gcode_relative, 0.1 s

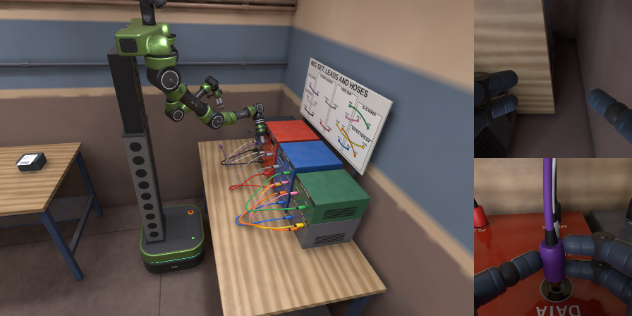R 646 -17 192, 11 0 -99, -3 100 0, 15, tips 0 -16 129, 12 16 130, -12 16 130. L 462 432 281, 34 -6 -94, 17 99 0, 60, tips 0 39 138, 12 -38 139, -12 -38 139. Base. Camera 145 -1390 1061, 20 80 -56, 98 -21 4

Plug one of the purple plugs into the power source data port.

T1 G91 G1 X0.6 Y0.4 Z0.0 A0.0 B0.0 C-0.3 S0.3
T2 G91 G1 X0.0 Y0.0 Z0.0 A0.0 B0.0 C0.0 S60.3
